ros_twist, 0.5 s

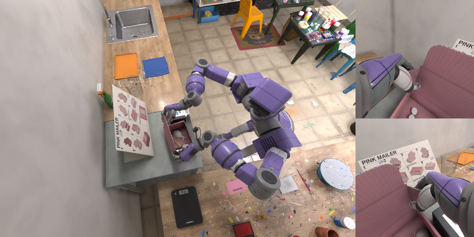R 613 -126 162, 50 50 -71, 70 -72 0, 19, tips 15 30 124, 21 64 125, 4 65 125, -12 64 121. L 605 72 162, 54 -45 -71, -64 -77 0, 18, tips 15 -31 125, 21 -63 125, 4 -65 125, -13 -65 122. Base. Camera 633 324 1065, -9 -44 -89, -97 25 -3

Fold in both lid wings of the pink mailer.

right_twist: {linear: {x: -0.003, y: 0.019, z: 0.002}, angular: {x: 0.00, y: 0.00, z: 0.00}}
right_gripper: {position: 0.020}
right_thumb: {thumb_x: 0.000, thumb_y: 0.000, thumb_z: 0.000}
right_index: {index_x: 0.000, index_y: 0.002, index_z: 0.000}
right_middle: {middle_x: -0.002, middle_y: 0.000, middle_z: 0.000}
right_ring: {ring_x: 0.000, ring_y: 0.002, ring_z: 0.000}
left_twist: {linear: {x: -0.006, y: -0.031, z: 0.001}, angular: {x: 0.00, y: 0.00, z: 0.00}}
left_gripper: {position: 0.020}
left_thumb: {thumb_x: 0.000, thumb_y: 0.002, thumb_z: 0.000}
left_index: {index_x: 0.000, index_y: -0.003, index_z: -0.001}
left_middle: {middle_x: 0.000, middle_y: 0.002, middle_z: 0.000}
left_ring: {ring_x: 0.001, ring_y: -0.002, ring_z: 0.000}
cmd_vel: {linear: {x: 0.000, y: 0.000}, angular: {z: 0.000}}
